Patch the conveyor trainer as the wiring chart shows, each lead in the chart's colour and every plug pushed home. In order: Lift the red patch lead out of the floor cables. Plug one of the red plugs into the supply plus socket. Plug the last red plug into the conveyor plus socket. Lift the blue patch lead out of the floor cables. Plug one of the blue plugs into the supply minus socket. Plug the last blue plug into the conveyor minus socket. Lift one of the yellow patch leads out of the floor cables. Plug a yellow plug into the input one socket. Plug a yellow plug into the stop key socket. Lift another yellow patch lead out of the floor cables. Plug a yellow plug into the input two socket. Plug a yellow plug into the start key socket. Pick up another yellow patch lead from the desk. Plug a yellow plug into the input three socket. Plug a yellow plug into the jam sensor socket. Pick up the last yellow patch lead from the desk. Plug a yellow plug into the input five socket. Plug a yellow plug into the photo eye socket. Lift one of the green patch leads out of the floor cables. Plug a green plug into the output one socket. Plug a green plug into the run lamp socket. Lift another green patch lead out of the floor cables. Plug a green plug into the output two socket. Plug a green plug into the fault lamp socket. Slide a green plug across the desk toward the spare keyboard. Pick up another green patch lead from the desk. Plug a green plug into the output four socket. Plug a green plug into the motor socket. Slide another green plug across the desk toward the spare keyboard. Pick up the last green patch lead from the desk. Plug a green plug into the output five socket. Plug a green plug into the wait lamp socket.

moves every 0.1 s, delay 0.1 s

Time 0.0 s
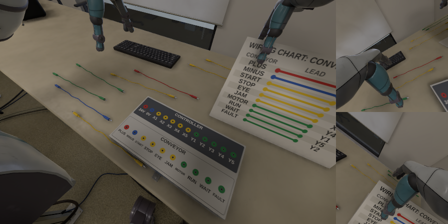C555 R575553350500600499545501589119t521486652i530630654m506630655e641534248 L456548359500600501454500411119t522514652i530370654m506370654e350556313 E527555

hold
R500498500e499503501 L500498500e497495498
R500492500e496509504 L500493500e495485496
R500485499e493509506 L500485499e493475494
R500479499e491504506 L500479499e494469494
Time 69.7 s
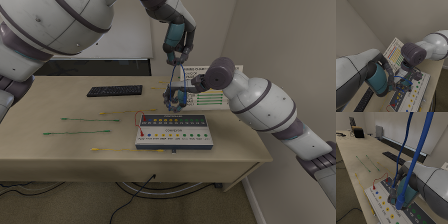C545 R499597351464591477444498583000t524543633i527569635m509554587e624597288 L507543345500600500441500419000t524453634i529437635m509444578e388541320 E500545

Rm500500496
R502497499 L498500501
R504492498501499499500m500500496 L494500503499500499500
R507485498501498499500 L488500505499500498500
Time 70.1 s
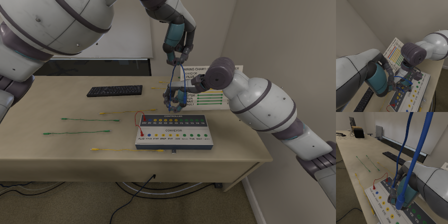C545 R499596351464591477444498583000t524543633i527569635m509554583e624597288 L506543346500600500441500419000t524453634i529437635m509444578e388541320 E500545

R509478497501498499500e508485504 L483500506498500497500
R513468495502497499500m500501498 L477500509497500496500
R516461494502496498500 L472500511497500496500
R518454494502496498500 L471502512496500495500
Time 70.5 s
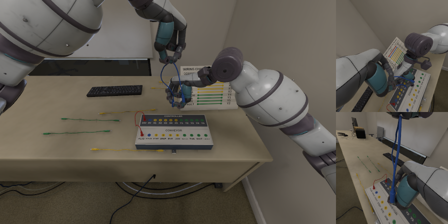C545 R503587349466592479441497581000t524543633i527569635m509555579e627591289 L500542348504600497441500419000t524453634i529437635m509444578e382544316 E500545

R516451494502495498500 L472505511495500494500
R512448494502496499500 L477511510495500493500
R507448496501497499500 L485514508495499492500e482517484
R500447497501498499500 L495519505494500492500e487518487
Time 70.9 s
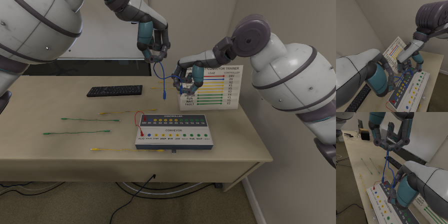C545 R510568347469593480437496577000t524543633i527569635m509555578e629581293 L489544352512599491441500419000t524453634i529437635m509444578e373551309 E500545

R495447498500498499500 L503521502494500492500
R491450499 L510523499494500492500
R490455501 L514522497495500493500
R490463501 L514519496497500495500
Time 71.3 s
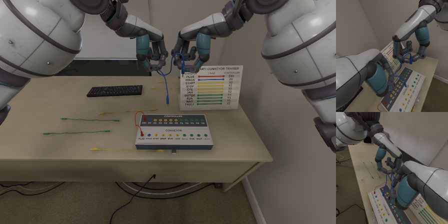C545 R509546346471594480435496576000t524543633i527569635m509555578e625569302 L490553353523596483441500419000t524453634i529437635m509444578e369559305 E500545

R492470500 L512515497498500496500
R495480499 L509511497498499497500
R497488500 L506506499498499498500
R499494500 L503503499499500499500
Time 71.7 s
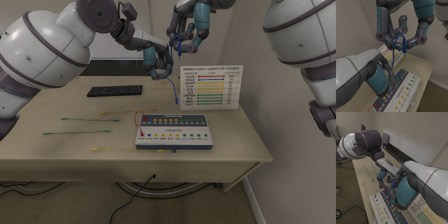C545 R506534346471594480435496576000t524543633i527569635m509555578e619561309 L496559352529593479441500419000t524453634i529437635m509444578e370565305 E500545

L501502500
R500500500 L500501500
hold
hold
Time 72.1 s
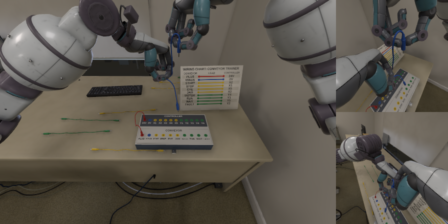C545 R505532346471594480435496576000t524543633i527569635m509555578e619560310 L496560351530593478441500419000t524453634i529437635m509444578e371566305 E500545

hold
hold
hold
hold
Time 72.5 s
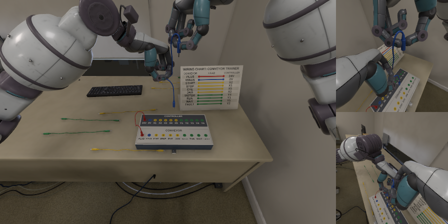C545 R505532346471594480435496576000t524543633i527569635m509555578e619560310 L496560351530593478441500419000t524453634i529437635m509444578e371566305 E500545

hold
Lt501497498i500502498m500500502
Lt501503499i499493500m500501506
Lt500510500i498485500m500501508
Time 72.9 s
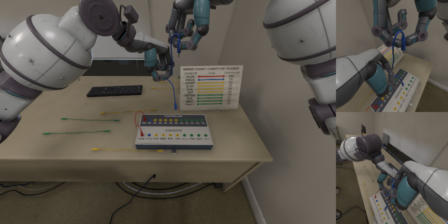C545 R505532346471594480435496576000t524543633i527569635m509555578e619560310 L496560351530593478441500419000t524453634i528437635m509444579e371566305 E500545

Lt500511501i498483501m500502510
Lt499508500m500501509
Lt500504500m500500506
hold
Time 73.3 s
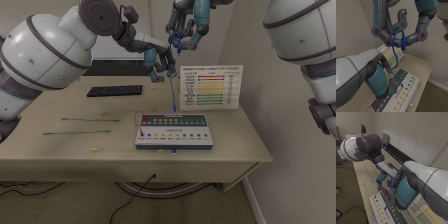C545 R505532346471594480435496576000t524543633i527569635m509555578e619560310 L496560351530593478441500419010t524463634i526420635m509446590e371566305 E500545

hold
hold
L500501500
L500505500
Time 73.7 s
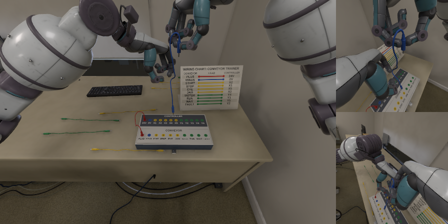C545 R505532346471594480435496576000t524543633i527569635m509555578e619560310 L496560351530593478441500419012t524465633i526419636m509446593e371566305 E500545

L499511499
L498520499
L497528499
L496536498
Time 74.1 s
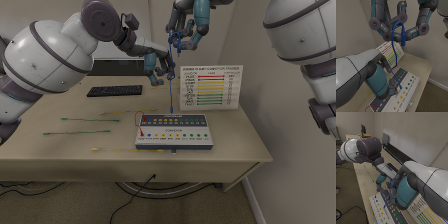C545 R505532346471594480435496576000t524543633i527569635m509555578e619560310 L496564351530593478441500419012t524465633i526419636m509446593e370568303 E500545

L495541497
L495543497e488518482
L495543498501500500500
L496539498
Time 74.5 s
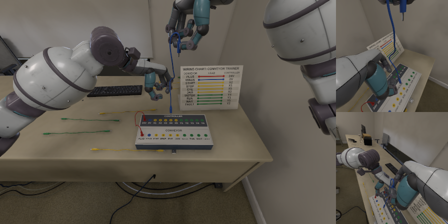C545 R505532346471594480435496576000t524543633i527569635m509555578e619560309 L494580350530593478441500419012t524465633i526419636m509446593e366576297 E500545

L497534497
L498525498
L498516499
L499508500
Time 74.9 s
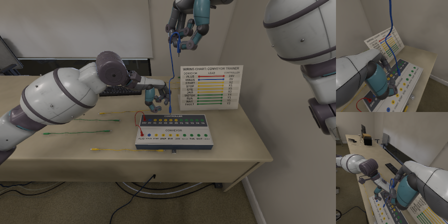C545 R505532346471594480435496576000t524543633i527569635m509555578e619560310 L493595349530593478441500419012t524465633i526419636m509446593e363583291 E500545

L499503500
L500501500
hold
hold
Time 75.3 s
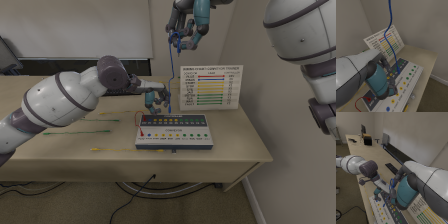C545 R505532346471594480435496576000t524543633i527569635m509555578e619560310 L493596349530593478441500419012t524465633i526419636m509446593e363583290 E500545

hold
L502500501498500500500
L505499503496500500500
L510499503494499499500
L513499501493499499500
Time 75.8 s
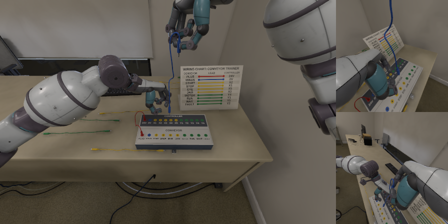C545 R505532346471594480435496576000t524543633i527569635m509555578e619560310 L494596350530592475441497419012t524465633i526419636m509446593e366583293 E500545

L515499497495500500500
L514499494497500500500
L511499494
L506499495
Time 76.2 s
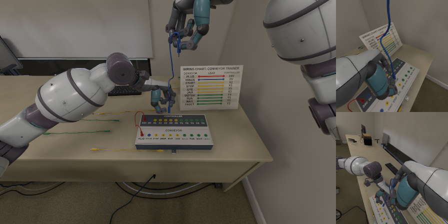C545 R505532346471594480435496576000t524543633i527569635m509555578e618560309 L500596348531590469442492419012t524465633i526419636m509446593e370584296 E500545

hold
hold
L500501500
hold
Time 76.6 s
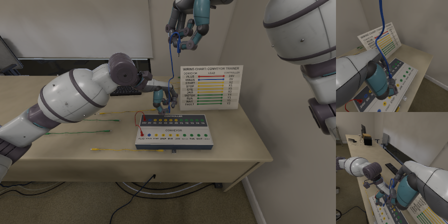C545 R505532346471594480435496576000t524543633i527569635m509555578e619560310 L501595347531590469442492419012t524465633i526419636m509446593e370584296 E500545

hold
hold
L498500501t500496500i500504500
L496500501t500494500i500505500
Lt500495500i500505500
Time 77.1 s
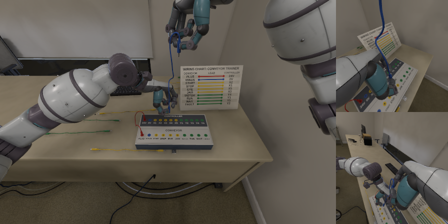C545 R505532346471594480435496576000t524543633i527569635m509555578e618560310 L501596347531590469442492419011t524464634i526420636m509446593e370584296 E500545

Lt500498500i501505500
L500500500t500499500i501505500
Lt500498500i501505500
Lt500497500i500505500
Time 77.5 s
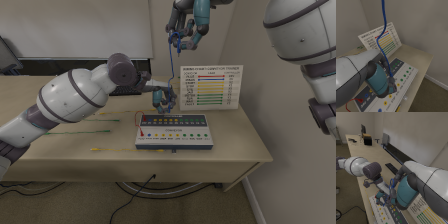C545 R505532346471594480435496576000t524543633i527569635m509555578e619560310 L500596348531590469442492419003t524459634i527426636m509446593e369584296 E500545

Lt500496500i500505500
Lt500499499i500502499
Lt501494496i501506496m500500497
Lt501490494i502510493m500501496
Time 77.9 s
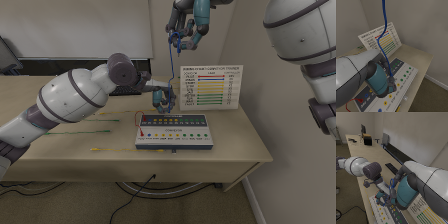C545 R505532346471594480435496576000t524543633i527569635m509555578e619560310 L500596348531590469442492419000t524458634i527430636m509446593e369584296 E500545

Lt501488494i502511494m500501496
Li502511494m500500496
Lm500500496
Lt502488495m500500496
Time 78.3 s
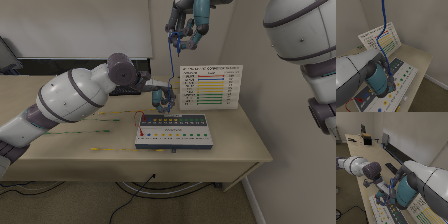C545 R505532346471594480435496576000t524543633i527569635m509555578e619560310 L500596348531590469442492419000t524456633i527431635m509446587e369584296 E500545

Lm500500496
Rt502515493i503486492 L499500500t502486494i503513493m500500496
R501505500t503518491i504483490 L495501500501501500500t502483492i503516491m500500496
R502511500t503519491 L490504500502501500500t503483491i503517490m500499497
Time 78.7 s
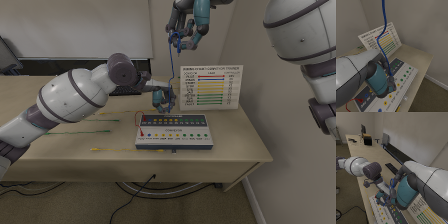C545 R505532346471594480435496576000t524544633i527569635m509555578e619560309 L499596348531590469442493419000t524456633i529431635m509446582e369584295 E500545

R503521501500501500500t502515493i503486492 L481508500503502500500t503483491i501518489m500499498e483497485
R505530501500502500500t502511495i502489494m500501499 L471511500504504500500m500498498
R506541500499502500500t502508496i502491495 L461514500506505500500
R508547500499502500500e518525478 L457518500507505500500
